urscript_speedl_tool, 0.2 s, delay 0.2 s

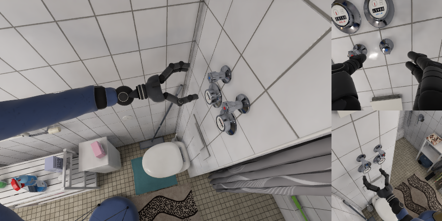R 98 479 379, 97 -1 25, -25 -24 94, 109, tips 0 -67 176, 15 65 178, -15 65 178. Camera 2152, 1 89 46, 100 -1 0

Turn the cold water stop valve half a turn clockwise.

halt
